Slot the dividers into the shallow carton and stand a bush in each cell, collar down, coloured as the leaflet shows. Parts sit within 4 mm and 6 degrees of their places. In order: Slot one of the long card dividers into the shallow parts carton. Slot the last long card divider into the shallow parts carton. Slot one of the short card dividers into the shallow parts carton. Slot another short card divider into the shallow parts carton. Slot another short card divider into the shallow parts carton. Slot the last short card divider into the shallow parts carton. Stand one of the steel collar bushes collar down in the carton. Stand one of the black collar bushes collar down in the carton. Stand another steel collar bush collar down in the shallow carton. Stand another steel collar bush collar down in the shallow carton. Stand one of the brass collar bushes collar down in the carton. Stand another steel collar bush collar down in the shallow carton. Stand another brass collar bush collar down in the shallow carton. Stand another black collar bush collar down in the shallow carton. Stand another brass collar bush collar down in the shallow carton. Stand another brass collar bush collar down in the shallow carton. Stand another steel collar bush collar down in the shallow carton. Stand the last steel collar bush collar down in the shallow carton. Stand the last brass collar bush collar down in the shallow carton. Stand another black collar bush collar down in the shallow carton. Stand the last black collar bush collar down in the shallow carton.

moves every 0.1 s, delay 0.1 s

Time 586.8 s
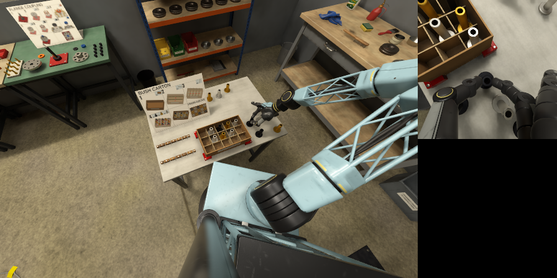C565 R581704386456588516524495597018t500478675i530620662m500519677r470619662e644551312 E513565

Ri500504496
Ri500504496r500504496
Rr500505496
hold
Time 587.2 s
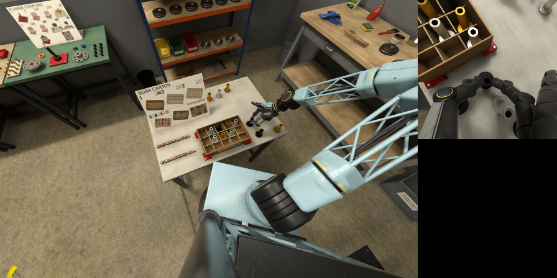C565 R581704386456588516524495597018t500478675i530620661m500519677r470626655e644551312 E513565

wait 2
R500490499
R500479499
R499469499
R499464499
